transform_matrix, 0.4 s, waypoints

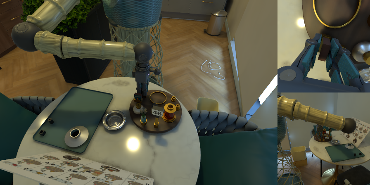R 582 -91 815, 0 -1 -100, 88 -48 1, 22. Camera 1169 -229 1431, -68 13 -72, 22 98 -3
matrix: 0.478 0.878 0.005 0.582 0.878 -0.478 -0.010 -0.091 -0.007 0.009 -1.000 0.815; gripper: 0.022

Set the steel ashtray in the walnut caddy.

matrix: 0.470 0.882 0.022 0.583 0.883 -0.470 -0.012 -0.094 0.000 0.025 -1.000 0.858
